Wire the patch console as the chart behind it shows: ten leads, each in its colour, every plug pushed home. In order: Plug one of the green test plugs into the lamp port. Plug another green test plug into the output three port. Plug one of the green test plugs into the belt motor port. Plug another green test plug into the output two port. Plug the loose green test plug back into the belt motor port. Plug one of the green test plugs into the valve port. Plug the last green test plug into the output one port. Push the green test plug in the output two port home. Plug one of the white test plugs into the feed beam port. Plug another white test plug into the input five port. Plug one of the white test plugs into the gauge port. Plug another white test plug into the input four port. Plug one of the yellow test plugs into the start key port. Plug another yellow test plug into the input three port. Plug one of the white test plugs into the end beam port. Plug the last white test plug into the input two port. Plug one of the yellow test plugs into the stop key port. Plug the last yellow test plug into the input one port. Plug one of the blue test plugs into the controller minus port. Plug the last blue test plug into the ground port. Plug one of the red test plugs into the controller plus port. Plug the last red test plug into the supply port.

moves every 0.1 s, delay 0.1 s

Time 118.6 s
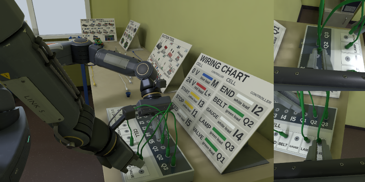C525 R505596353554576535554500416011e456482301 L523596378521571433405500470011e444545457

R500502500 L500501501499500499500
R500503501501499499500 L501502501
R500503501 L501502502
R500504500 L501502502
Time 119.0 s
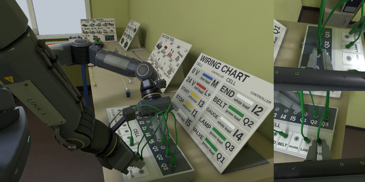C525 R506598353554576536555501416011e458483300 L524597379522570432405500470011e444546457

L500501501
R499501500 L500501500
hold
R499500499 L499500500
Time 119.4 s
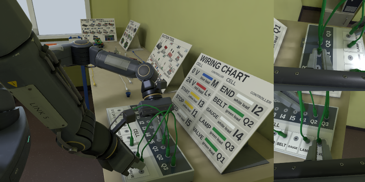C525 R506598353554576536555501416011e459484300 L524598379522570432405500470011e444546457

hold
hold
R499500500
R499501500 L498500500
R500502501 L498501500
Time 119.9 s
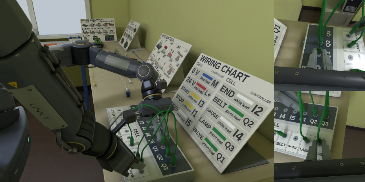C525 R506599353554576536555501416011e459484300 L524598379522570432405500470011e444546457

R500502501 L498502500
R500502500 L499503500
R500502500 L499503500
R500503500 L499503500
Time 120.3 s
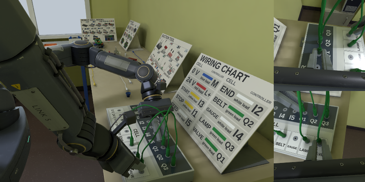C525 R506600353554576536555501416011e460485300 L524599379522570432405500470011e444547457

R500503500500500499500 L498503500
hold
hold
hold
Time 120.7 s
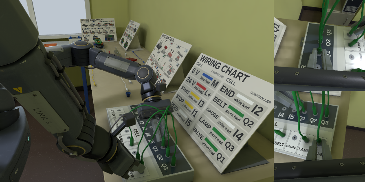C525 R506601353555575536555501416011e461486300 L524600379522570432405501469011e443548457

L498502500
R500501500 L498503500
R500503501 L498504500
R500505501 L498505500
R500505501 L498506500
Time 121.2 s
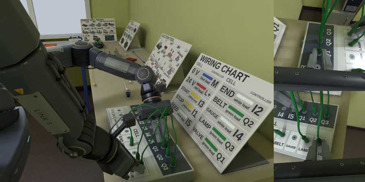C525 R506601353555575536555500416011e461486300 L524601379522570432405501469011e443548457

R500506501 L498508500
R500507500 L498509500
R500509500 L498510500
R500507500 L498509500
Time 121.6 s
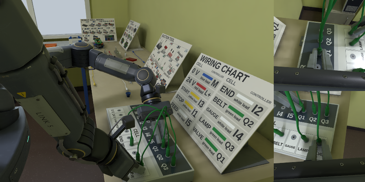C525 R506602353555575536555500416011e463488300 L524602379523569432405501469011e443549457

R500507500 L498509500
hold
hold
R499506500
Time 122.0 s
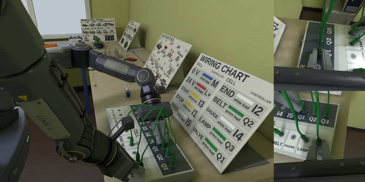C525 R506603353556574537555500416011e464488300 L524602379523569431405501469011e443550457

R499504500 L498508500
R500503500 L498506500
R500501500 L498504500
R500500500 L498502500e502502498
R500499500 L498500500
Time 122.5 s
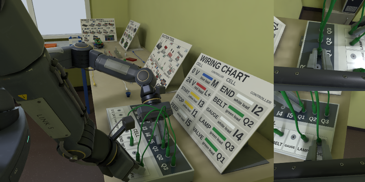C525 R506603353555575536555500416011e463488300 L524602379522569431405501470011e443550457

L498499500
L498498500
hold
hold
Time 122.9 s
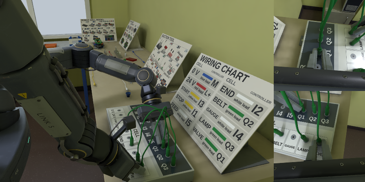C525 R506603353555575536555501416011e462488300 L524602379522570432405500470011e443550457

hold
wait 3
L498499500
R499500500 L497500500
R499501500
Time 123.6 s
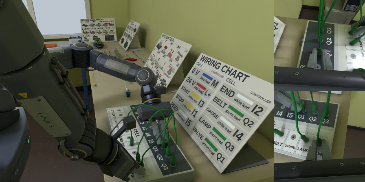C525 R506603353555576536555501416011e462487300 L524602379522570432405501469011e443549457

L497501500
L497501500500501501500
hold
hold
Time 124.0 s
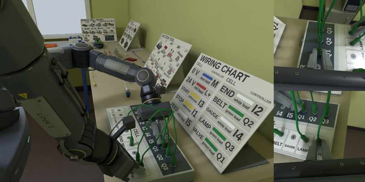C525 R506603353555575536555500416011e462488300 L524602379522570432405501470011e443550457

R499501500500500500514 L497501500500500501514
R499501500500500500511 L497501500500500501511
hold
hold
hold
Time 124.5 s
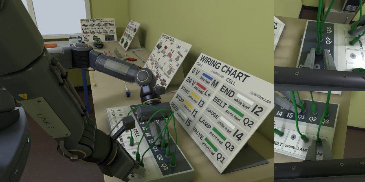C525 R506603353555575536555500416025e463488300 L523603379522570432405500469024e443550457

hold
hold
hold
R497498498 L499498502
R495497497 L498497504
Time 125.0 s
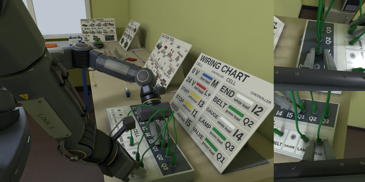C525 R506603353555575536555500416022e463488300 L523603379522570432405500470022e443550457

R491497495 L497496508
R487497493 L495496512
R483495490 L494496517
R480493489500500500504 L493495519500501500504
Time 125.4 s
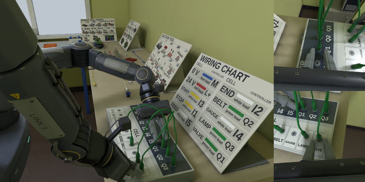C525 R502602351555575536555500416022e460486297 L522601383522570432405500470022e441549461

R481489490 L493492521
R483485491 L493489520500500500500
R484477492 L493484522
R485471492 L492480523
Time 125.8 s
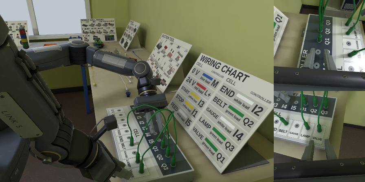C525 R496598347555575536555500416026e455482295 L520599391521570432405500470024e437547464

R487470493 L491477524
R490473494 L492475523
R494480496 L494476521e491492508
R496486497 L496479518
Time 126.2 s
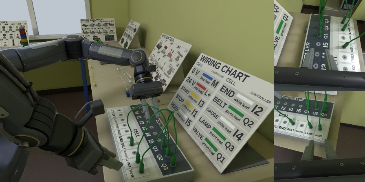C525 R490586344555575536555500416026e439473291 L517590400522570432405500470026e432542469

L497484514
R499497499 L497490508
L498495504
R499499500
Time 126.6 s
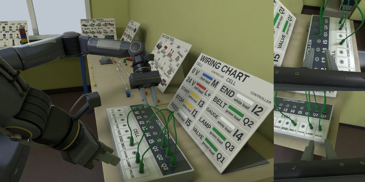C525 R490583343555575536555500416026e434471290 L516583407521570432405500470026e429539472

hold
hold
L499502497501500500503
L499505495
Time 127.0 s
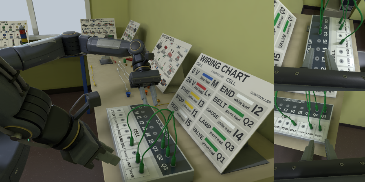C525 R490583343555575536555500416026e434471290 L516583407521570432405500470026e429539472

L501509491502501500500
L502513488503501501500
L502516485503501501495
L502518484503501501500
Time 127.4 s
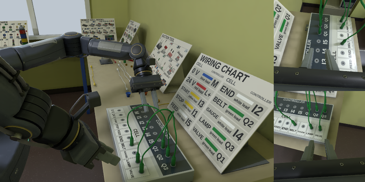C525 R490583343555575536555500416026e434471290 L517588402520573434404500471029e432540469

L504519484504502501500
L505518484504502501505
L505516484
L504514484502500500500
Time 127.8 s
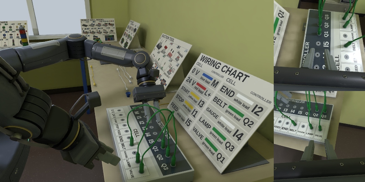C525 R490583343555575536555500416026e434471290 L519596395517576437404500473024e438542464

L504510485
L504509485e509509490
Re499502499 L503507487
L502505489
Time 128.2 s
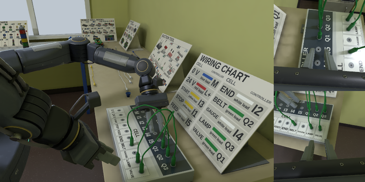C525 R489583343555575536555500416026e433472290 L521601390517577438404500473024e441545460

L501502491
L501503494
hold
hold
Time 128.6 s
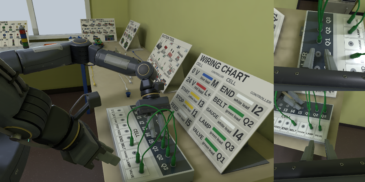C525 R490583343555575536555500416026e433471289 L521602387517577438404500473024e442545459

L499499500
hold
L499499499
L499499498
L499499497
L501499495
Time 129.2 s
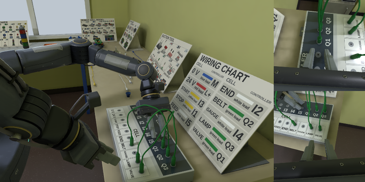C525 R490583343555575536555500416026e433471289 L521602386517577438404500473024e442545458

L502499492
L503499489
L503499487
L503499486499500500500
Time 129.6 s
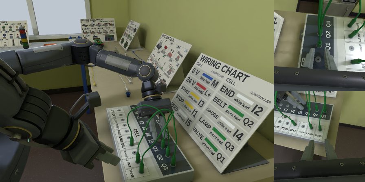C525 R490583343555575536555500416026e433471289 L523602382517577438404500473024e445545456

L503500485
L503500486
L503500486
L503500485
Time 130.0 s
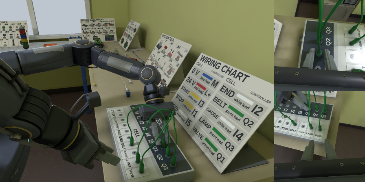C525 R490583343555575536555500416026e433471289 L524602377517576437404500473024e447545453

L503500485
L503499487
L502499490
L501499492
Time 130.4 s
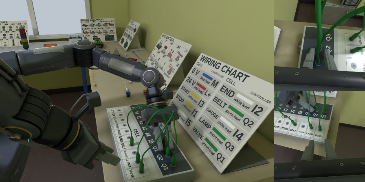C525 R490583343555575536555500416026e433471289 L526602371517576437404500473024e450545448

L500500495
hold
L499499499
hold
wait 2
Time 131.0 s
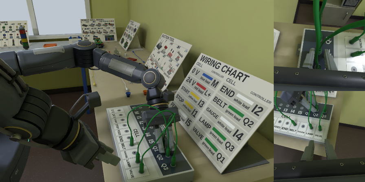C525 R490583343555575536555500416026e433471289 L527602370517576437404500473024e450545447

hold
L500499501
L500500501
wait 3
L499499500500500500476
hold
hold
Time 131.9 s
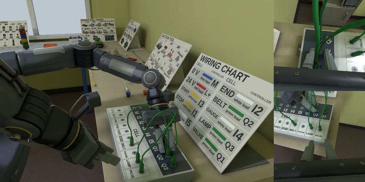C525 R490583343555575536555500416026e433471289 L527602370517576437404500473024e450546446

hold
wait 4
L499498500
L499497500
L499496500
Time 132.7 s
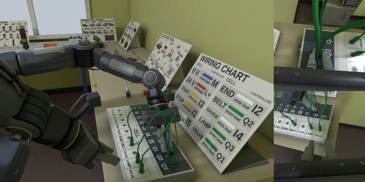C525 R490583343555575536555500416026e433471289 L527602370517576437404499473011e450545446

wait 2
L499497500
L499498500e501505500
L499500500
L499502500
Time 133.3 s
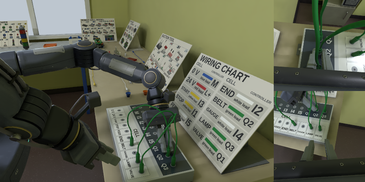C525 R490583343555575536555500416026e434471289 L527602370517576438404499473011e450546446

L499504501
L499506501
L499508501
L499508501501500500500
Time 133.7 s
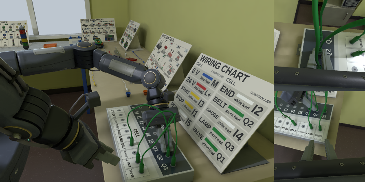C525 R489583343555575536555500416026e434471290 L527602370517575437404500473011e450547447

hold
hold
L499509501
L499510500
hold
L499511500
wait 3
L499509500
L499508500
L499506500
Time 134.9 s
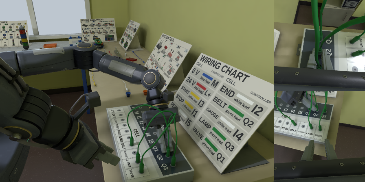C525 R490583343555575536555500416026e434471290 L527603370517575436404500473011e450547447

L499504500
L499502500
L499500500
L499498501
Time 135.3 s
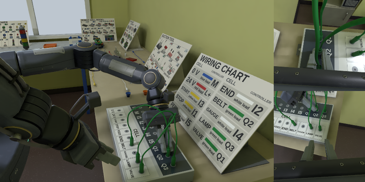C525 R490583343555575536555500416026e434471290 L527603370517576437404500473011e450547447

L499497501
L499496501
hold
hold
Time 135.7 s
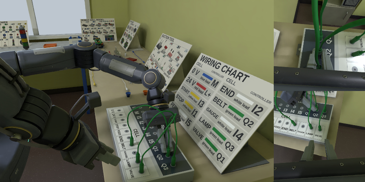C525 R490583343555575536555500416026e434471289 L527602370517576438404500473011e450546446

L499497501
L499498501
L499499501
L499500501
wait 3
L499500501500500500514
hold
hold
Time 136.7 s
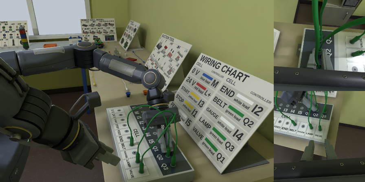C525 R490583343555575536555500416026e434471289 L527602370517576437404500473011e450546447

hold
hold
hold
hold
hold
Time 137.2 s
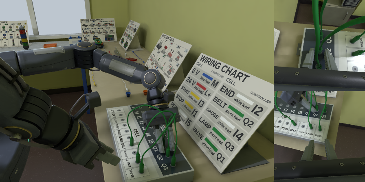C525 R490583343555575536555500416026e434471290 L527603370517576437404500473025e450546447

L498499502
L498499504
L497499509
L496499513
L495499516
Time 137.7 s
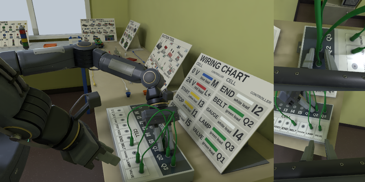C525 R490583343555575536555500416026e434471289 L526603373517576437404500473025e449546449

L494499517
L494498517
L494497518
L494497518e492502512
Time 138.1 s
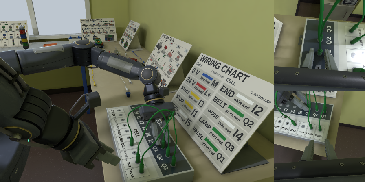C525 R490583343555575536555500416026e434471289 L524602380517576437404500473025e446545454

L493496520500500500504
L493493521
L493487522
L493481523
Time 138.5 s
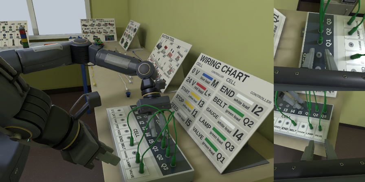C525 R490583343555575536555500416026e434471290 L522600388517576437404500473025e442545459

L493477525501500500504
L492475525501501500497
L492474526e487491512
L493477523
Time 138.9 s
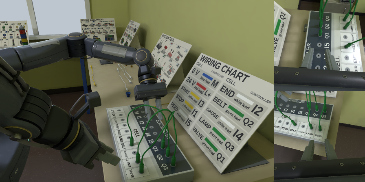C525 R490583343555575536555500416026e434471289 L519589400517576438404500474029e436539465

L494480519500500500507
L496485511
L497491507
L498495503
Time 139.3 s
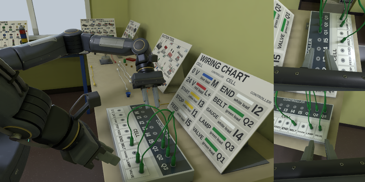C525 R490583343555575536555500416026e433471289 L517583405517576438404500474026e433536468

hold
hold
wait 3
B500501500
B500506500
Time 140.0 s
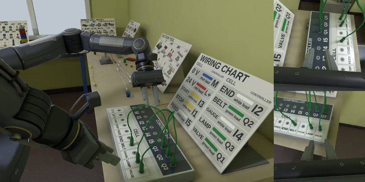C525 R490583343555575536555500416026e433471290 L517583406517576438404500474026e433536468

B501514500
B501521500
B501529500
B501535500
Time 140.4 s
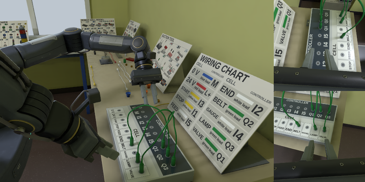C525 R488583349555575536555500416026e432471294 L515583412517576438404500474026e432536473

B502542500
B502548500
B502553500
B502558499
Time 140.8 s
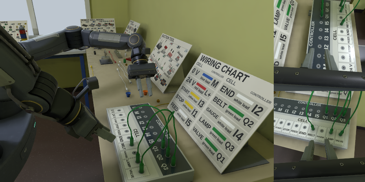C525 R483583370555575536555500416026e427471316 L510583432517576438404500474026e426536495

B502563500
B503568500
B503570500
B503574499
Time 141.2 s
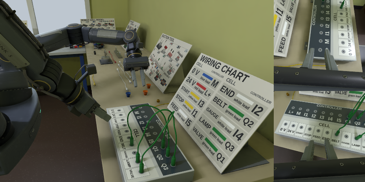C525 R477583396555575536555500416026e421471343 L504583459517576438404500474026e420536521

B503575500
B503575500
B503577500
B503575500
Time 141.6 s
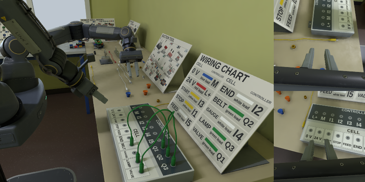C525 R469583427555575536555500416026e413471373 L497583489517576438404500474026e413536551

B503575500
B503573500
B502569500
B502567499
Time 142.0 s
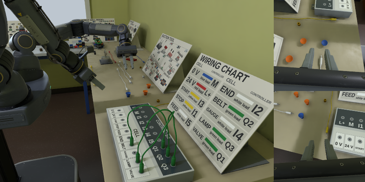C525 R463583453555575536555500416026e408471395 L491583515517576438404500474026e407536574

B502563499
B503558500
B502552500
B502547500
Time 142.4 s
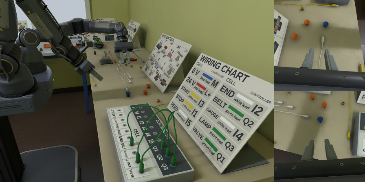C525 R457583478555575536555500416026e402471421 L485583540517576437403500474026e401536599

B502541500
B502535500
B501527500
B500520500
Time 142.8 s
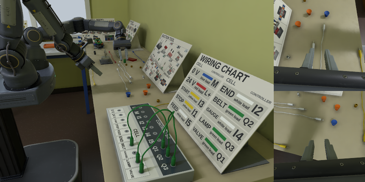C525 R454583493555575536554500416026e398471438 L481583556517576437403500474026e397536616

B500512500
B500505500
hold
hold
